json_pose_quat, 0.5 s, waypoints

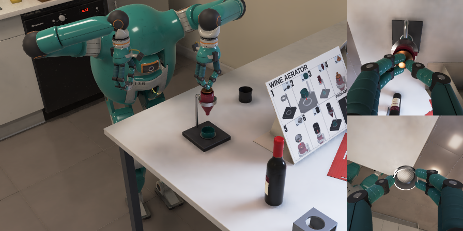R 421 -187 239, 0 0 -100, 64 -77 0, 34, tips 0 -26 145, 12 25 146, -12 25 146. L 580 60 238, 1 -4 -100, -14 99 -4, 0, tips 0 8 145, 12 -8 146, -12 -9 146. Base. Camera 1763 -589 979, -77 33 -54, 43 90 -6
{"right": {"position": [0.421, -0.187, 0.239], "rotation": [0.002, -0.941, -0.338, -0.001], "gripper": 0.034, "thumb": [0.000, -0.026, 0.145], "index": [0.012, 0.025, 0.146], "middle": [-0.012, 0.025, 0.146]}, "left": {"position": [0.580, 0.060, 0.238], "rotation": [0.002, -0.072, 0.997, -0.021], "gripper": 0.000, "thumb": [0.000, 0.008, 0.145], "index": [0.012, -0.008, 0.146], "middle": [-0.012, -0.009, 0.146]}, "base": [0.000, 0.000, 0.000]}

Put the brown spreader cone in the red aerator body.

{"right": {"gripper": 0.019, "thumb": [0.000, -0.015, 0.143], "index": [0.012, 0.016, 0.144], "middle": [-0.012, 0.017, 0.144]}, "left": {"position": [0.580, 0.060, 0.235], "rotation": [0.001, -0.072, 0.997, -0.027], "thumb": [0.000, 0.004, 0.143], "index": [0.012, -0.004, 0.145], "middle": [-0.012, -0.006, 0.145]}}
